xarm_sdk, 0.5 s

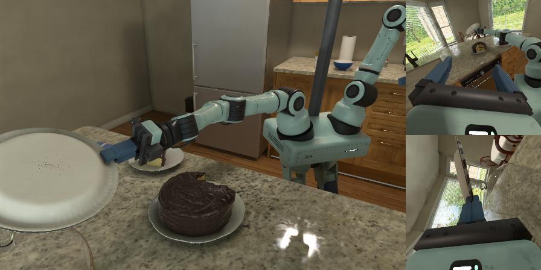R 443 -862 230, 53 -85 0, -32 -20 -93, 4. L 272 118 286, 20 -98 -7, -90 -16 -40, 94. Camera 1025 -790 532, -88 21 -42, 24 97 -2
right.set_servo_cartesian([442.9, -862.4, 230.2, -89.8, -21.9, -148.1])
right.set_gripper_position(39)
left.set_servo_cartesian([271.9, 117.5, 286.5, -99.7, -66.0, -159.3])
left.set_gripper_position(850)

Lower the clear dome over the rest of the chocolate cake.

right.set_servo_cartesian([443.4, -873.1, 209.7, -92.8, -23.5, -147.6])
right.set_gripper_position(2)
left.set_servo_cartesian([272.3, 117.6, 286.5, -99.7, -66.0, -159.3])
